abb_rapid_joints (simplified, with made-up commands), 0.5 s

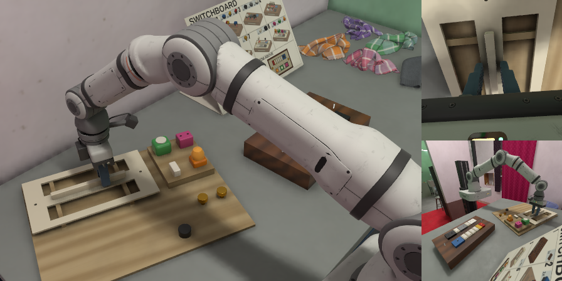R joints -11 65 63 0 52 -63, 741 135 42, 0 0 -100, -96 28 0, 26. Torso joints 554. Base. Camera -36 465 788, 59 -51 -62, -66 -75 -1
MoveAbsJ [-11.2,64.9,63.1,-0.1,51.8,-62.7], v10, fine, tool0;
g_MoveTo 26.0;
Set_torso [554.5];
Set_base [0.0,0.0,0.0];

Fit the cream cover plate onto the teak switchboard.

MoveAbsJ [-11.2,64.8,63.4,-0.1,51.6,-62.7], v10, fine, tool0;
g_MoveTo 0.0;
Set_base [-0.2,0.0,0.0];
